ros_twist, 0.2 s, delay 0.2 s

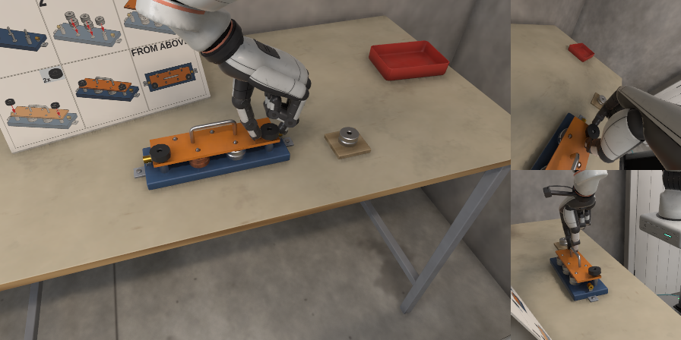R 624 141 71, -1 0 -100, -11 -99 0, 17, tips 21 39 177, 22 91 178, 9 64 88, -14 61 79, -31 59 73. Camera 139 359 507, 65 -25 -72, -36 -93 0

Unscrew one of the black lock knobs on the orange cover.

twist: {linear: {x: -0.001, y: 0.002, z: 0.001}, angular: {x: 0.00, y: -0.03, z: 0.74}}
gripper: {position: 0.002}
thumb: {thumb_x: 0.000, thumb_y: 0.000, thumb_z: 0.000}
index: {index_x: 0.000, index_y: 0.000, index_z: 0.000}
middle: {middle_x: 0.000, middle_y: 0.000, middle_z: 0.000}
ring: {ring_x: 0.000, ring_y: 0.000, ring_z: 0.000}
little: {little_x: 0.000, little_y: 0.000, little_z: 0.000}
